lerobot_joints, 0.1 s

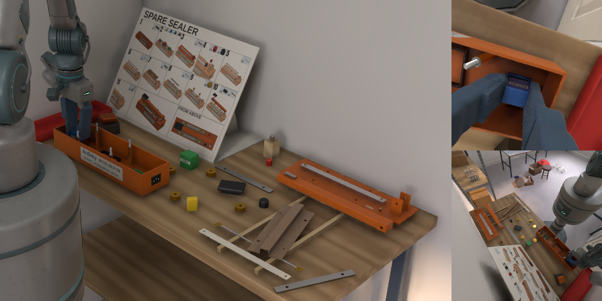R joints -45 47 111 0 21 36, 382 358 44, 0 0 -100, -15 99 0, 24. Torso joints 255. Base. Camera -418 -1144 895, 58 67 -47, 77 -64 4
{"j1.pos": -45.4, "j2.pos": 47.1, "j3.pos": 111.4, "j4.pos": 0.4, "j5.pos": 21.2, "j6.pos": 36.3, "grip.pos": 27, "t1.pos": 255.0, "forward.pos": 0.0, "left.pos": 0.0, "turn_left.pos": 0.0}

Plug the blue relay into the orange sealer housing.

{"j1.pos": -45.5, "j2.pos": 47.3, "j3.pos": 111.5, "j4.pos": 0.3, "j5.pos": 21.1, "j6.pos": 36.4, "grip.pos": 0, "t1.pos": 255.0, "forward.pos": 0.0, "left.pos": 0.0, "turn_left.pos": 0.0}
